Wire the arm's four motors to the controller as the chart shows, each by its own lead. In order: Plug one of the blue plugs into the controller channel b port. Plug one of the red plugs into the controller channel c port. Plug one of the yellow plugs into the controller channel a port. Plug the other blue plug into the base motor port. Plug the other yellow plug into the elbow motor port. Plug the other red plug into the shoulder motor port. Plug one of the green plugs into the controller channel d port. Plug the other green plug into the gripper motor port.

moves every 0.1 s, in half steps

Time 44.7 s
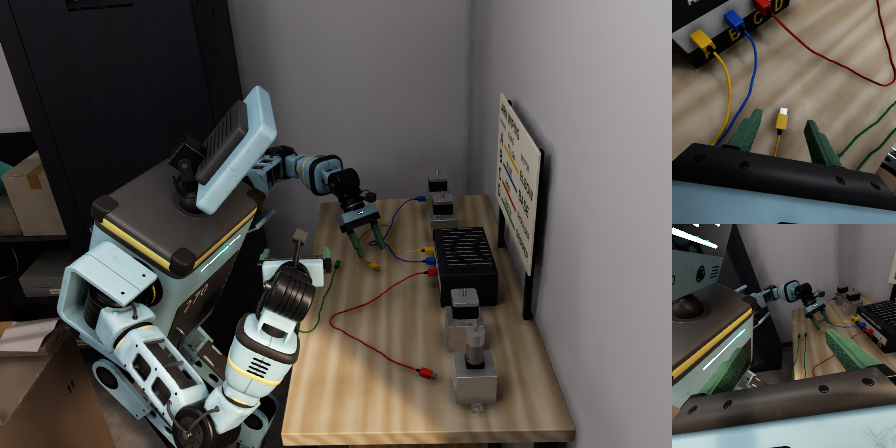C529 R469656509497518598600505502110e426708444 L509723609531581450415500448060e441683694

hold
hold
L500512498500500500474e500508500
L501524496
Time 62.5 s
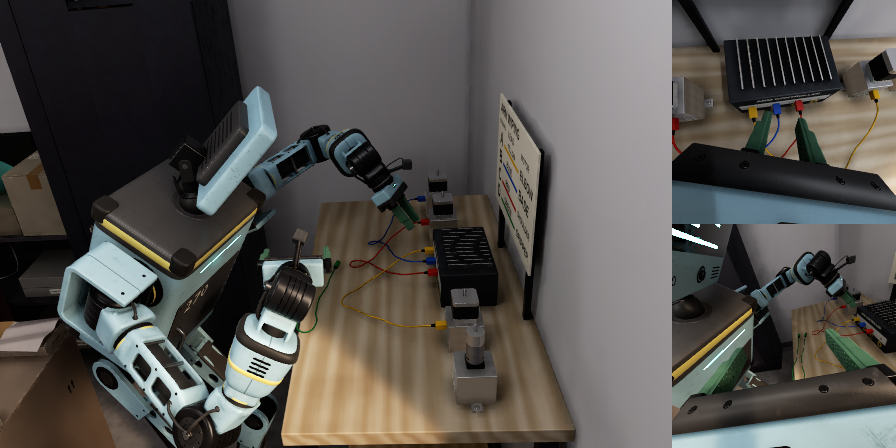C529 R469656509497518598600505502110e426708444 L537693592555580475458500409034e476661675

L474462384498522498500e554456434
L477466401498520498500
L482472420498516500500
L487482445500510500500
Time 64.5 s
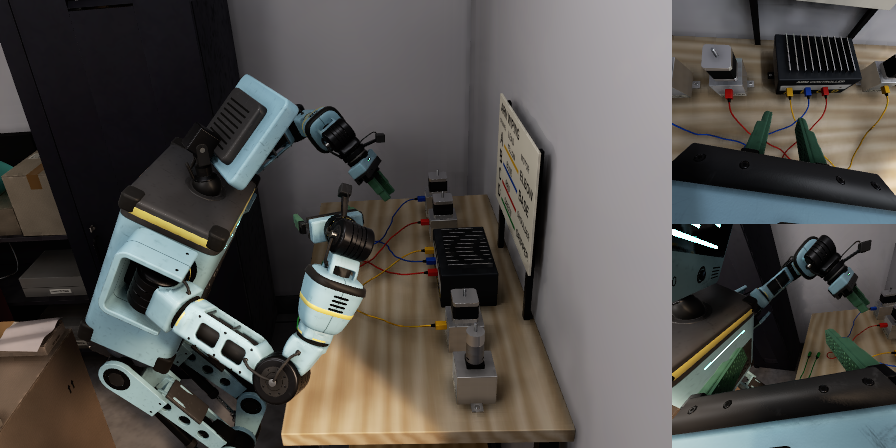C529 R481656549469519593595505531110e458708474 L524684621559579480469499405034e456652698

hold
hold
hold
hold
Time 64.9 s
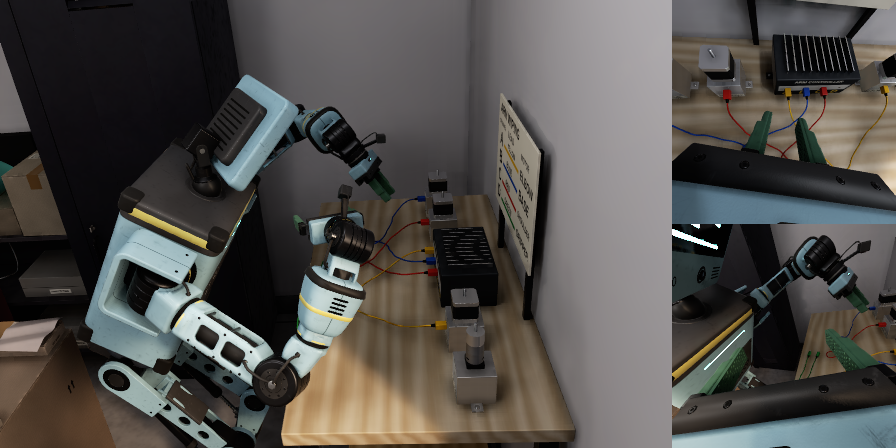C529 R481656548469518593595504530110e458708473 L524684620558579481469500405034e457652697

E490500
E469500
E447500
E440500
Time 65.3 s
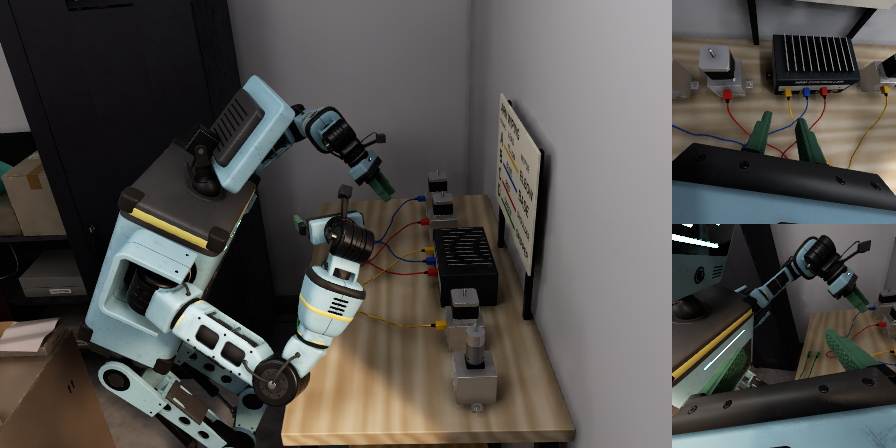C529 R481656548469518593595505530110e458708473 L524684620558579481469500405034e457652698

E455500
hold
hold
hold
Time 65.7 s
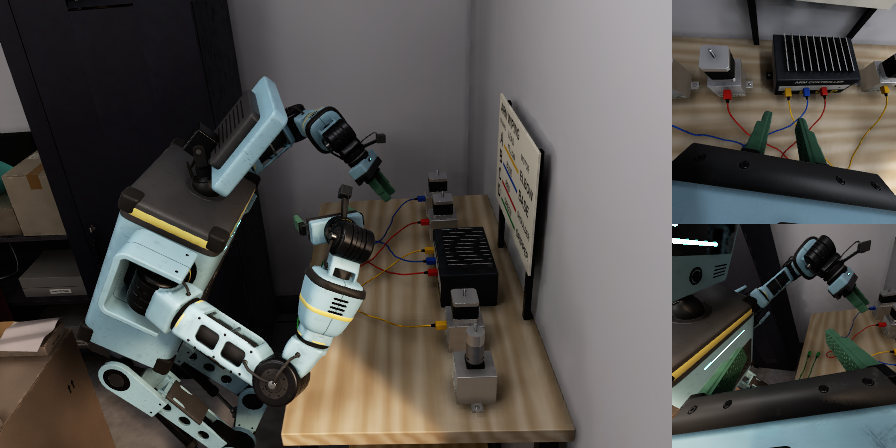C529 R481656548469518593595505530110e458708473 L524684620558579481469500405034e457652698

hold
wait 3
R500490500e497486493 L498488500e510518500
R498472500e495464487 L498470500e519530498
R498454500500500498500e495446487 L500456500498500498500e520526494
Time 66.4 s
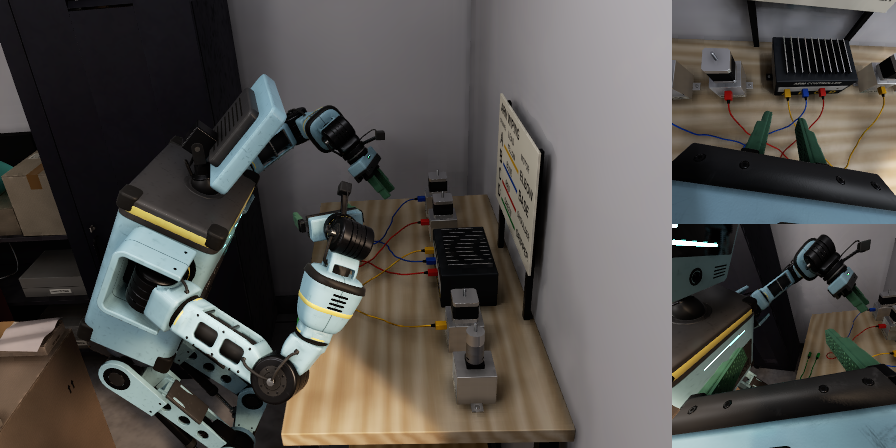C529 R481653548469518593595504530110e458704472 L524681620559579481469500405034e459655697

R498448500e494440489 L500450500e518518489
R498450500e494440491 L500450500e517510485
R500458500e491448494 L500458500e516508483
R502474498e485458495 L502476500500500502500e509510484
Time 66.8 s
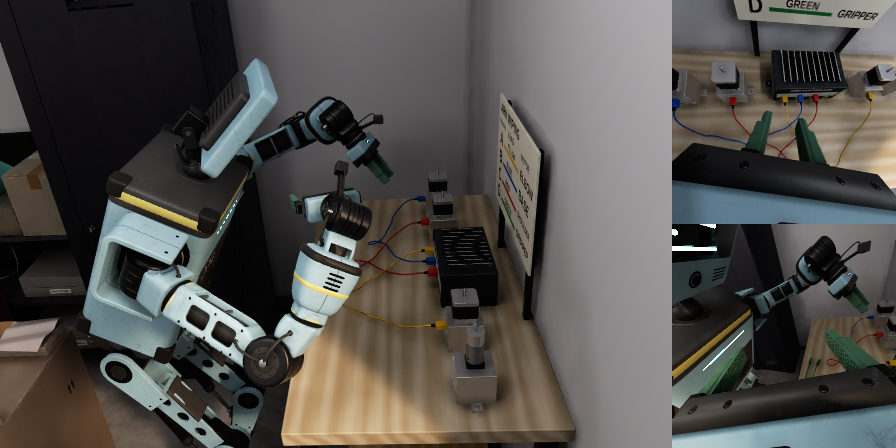C529 R481642548469519593595503531110e456692470 L524670620560578480469500405034e462658694

R504494499500500502500e485478495 L502498500e507518487
R504504501 L502506498500500502500e506516491
hold
L500496500
